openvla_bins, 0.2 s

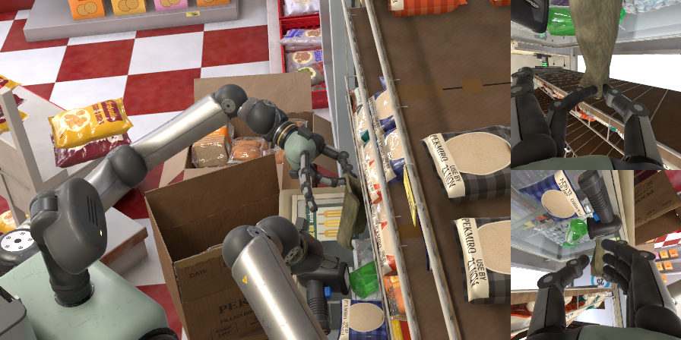R 106 167 1562, 32 24 92, -92 -15 36, 19, tips 0 -19 145, 23 17 147, 0 18 147, -23 17 147. L 184 18 1764, 72 57 -40, 69 -51 51, 2, tips 0 15 147, 23 -90 139, 0 -4 142, -23 -104 128. Camera 2109, -11 -78 -61

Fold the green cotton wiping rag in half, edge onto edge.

128 128 128 128 128 128 38 128 128 128 128 128 128 128 128 128 128 128 128 134 128 128 114 123 106 0 128 128 128 128 128 128 128 128 128 128 128 128
